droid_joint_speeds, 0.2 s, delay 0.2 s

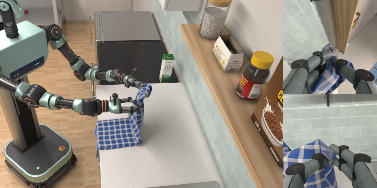R joints 68 -19 37 56 -33 30, 831 122 1217, 71 70 0, 70 -71 0, 0, tips 0 -7 146, 12 6 148, -12 5 147. L joints 28 15 91 72 -14 84, 750 276 1191, 92 -21 34, -40 -63 67, 0, tips 0 8 146, 12 -3 148, -12 -4 146. Torso joints 700. Camera 1348 -702 2194, -38 62 -68, 80 59 9

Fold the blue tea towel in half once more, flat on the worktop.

[0.05, 0.03, 0.07, -0.12, -0.14, 0.19, 1.00, 0.000, 0.000, 0.000, 0.000, 0.000, 0.000, 0.000, 0.000, 0.000, -0.02, -0.02, 0.21, -0.71, -0.11, 0.40, 1.00, 0.000, 0.000, 0.000, 0.000, 0.000, 0.000, 0.000, 0.000, 0.000, 0.000]
